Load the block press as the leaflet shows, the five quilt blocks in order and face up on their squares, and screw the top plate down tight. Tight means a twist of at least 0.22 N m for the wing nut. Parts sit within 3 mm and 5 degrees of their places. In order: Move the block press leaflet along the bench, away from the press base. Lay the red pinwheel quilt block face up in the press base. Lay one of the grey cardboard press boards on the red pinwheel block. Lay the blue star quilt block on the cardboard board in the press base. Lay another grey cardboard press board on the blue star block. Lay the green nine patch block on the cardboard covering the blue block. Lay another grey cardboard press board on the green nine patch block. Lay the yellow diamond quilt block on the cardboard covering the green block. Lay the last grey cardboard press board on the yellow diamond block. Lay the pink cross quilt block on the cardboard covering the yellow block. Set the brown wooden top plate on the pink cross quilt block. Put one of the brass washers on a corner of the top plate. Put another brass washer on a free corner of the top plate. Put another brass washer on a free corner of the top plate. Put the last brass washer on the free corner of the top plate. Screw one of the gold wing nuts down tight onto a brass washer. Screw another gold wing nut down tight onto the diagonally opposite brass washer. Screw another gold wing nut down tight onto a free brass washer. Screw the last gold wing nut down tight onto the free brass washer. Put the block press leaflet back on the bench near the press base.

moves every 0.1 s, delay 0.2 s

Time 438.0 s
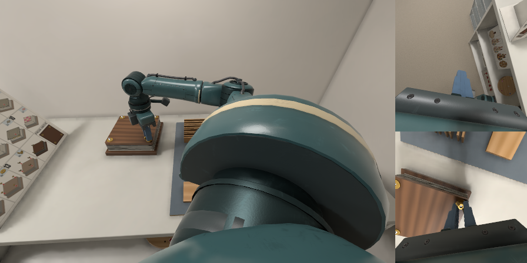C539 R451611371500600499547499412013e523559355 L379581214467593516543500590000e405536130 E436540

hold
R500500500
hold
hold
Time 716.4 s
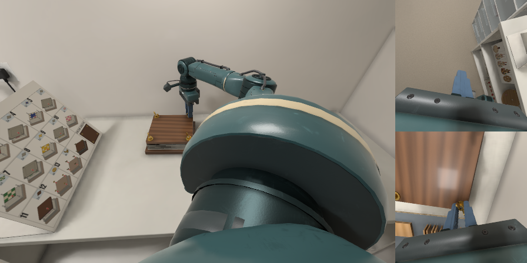C539 R486612412500600500461500592014e536554354 L379582214467593516543500590000e405536130 E436540

hold
R500500501501512500500
R500500501501533500500
R501500501500547500500e502497500
R501500500500552500500
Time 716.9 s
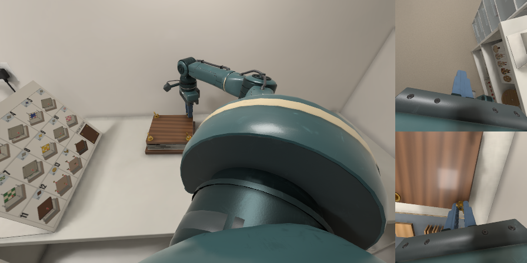C539 R486612412500600501467499594013e536554354 L379582214467593516543500590000e405536130 E436540

R501500500500553500500
R500500500500553500500
R500500500500553500500
R500500500500553500500
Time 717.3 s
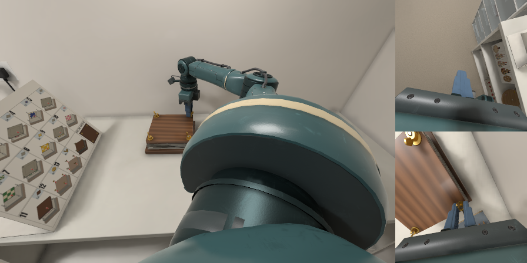C539 R487612412500600501539499592013e537553354 L379581214467593516543500590000e405536130 E436540

R500500500500553500500
R500500500500553500500
R500500499500553500500
R499500499500553500500
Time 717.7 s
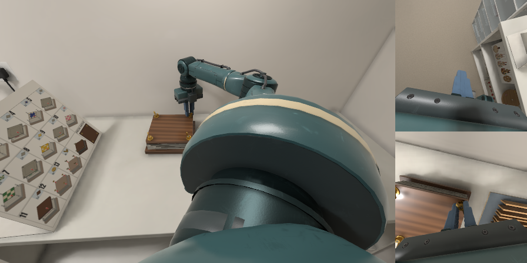C539 R488612412501600501593499537013e536554354 L378581214466593516543500590000e405536130 E436540

R499500499500552501500
R499500499500552501500
R498500499500553500500
R498500499500553500500e499499500
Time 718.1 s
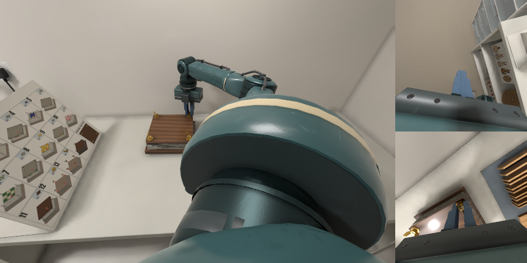C539 R489612411501600500592499461013e536555354 L378581214466593516543500590000e405536130 E436540

R498500499500541501500
R498500500500520501500
R497500500500505501528
hold
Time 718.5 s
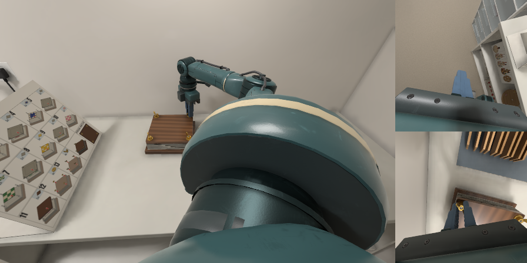C539 R489612410501600499543499410013e536555354 L378581214466593516543500590000e405536130 E436540

hold
hold
hold
hold
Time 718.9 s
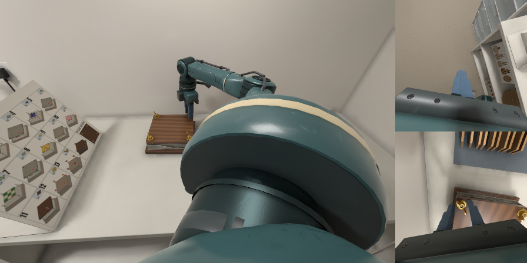C539 R488612410500600499539499408037e536555354 L379581214467593516543500590000e405536130 E436540

R501500500500489500500
R501500500500468500500
R501500500500452500500
R500500500500447500500
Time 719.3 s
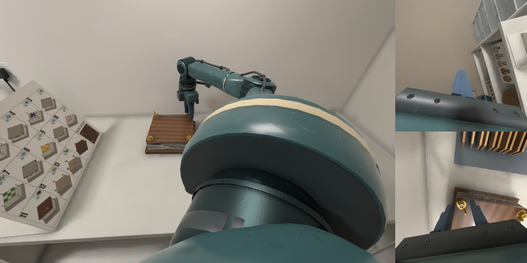C539 R488612410500600499544499410041e536555354 L379581214467593516543500590000e405536130 E436540

R500500500500448500500
R500500500500448500500
R500500500500447500500
R499500499500447500500
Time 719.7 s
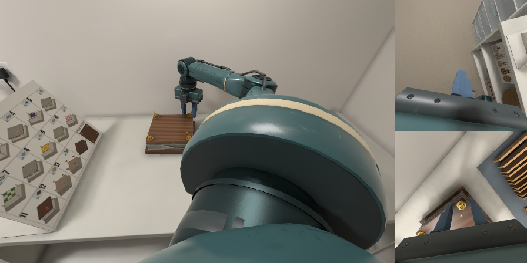C539 R488612411501600500593499464041e536554354 L379581214467593516543500590000e405536130 E436540

R499500500500447500500
R500500500500447500500
R500500500500447500500
R500499500500447500500
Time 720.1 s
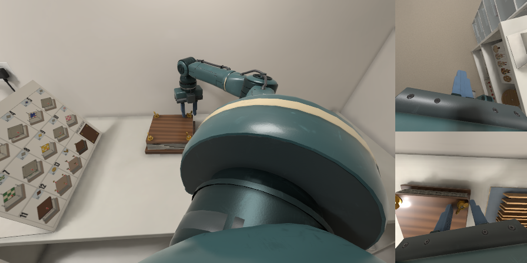C539 R488612412501600500591499540041e536554354 L379581214467593516543500590000e405536130 E436540

R500499500500448500500
R500500500500447500500
R500500500500447500500
R500500500500447500500
